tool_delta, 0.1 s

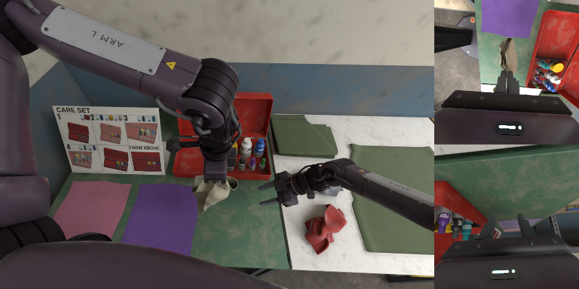R 171 686 291, -71 71 2, -3 0 -100, 50. L -3 449 243, 0 100 0, 3 0 100, 3. Base. Head 17 52. Camera 758, 0 79 62, 100 0 0

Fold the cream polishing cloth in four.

R500500500500500500510 L489470504501500500497 B500500500 E500500
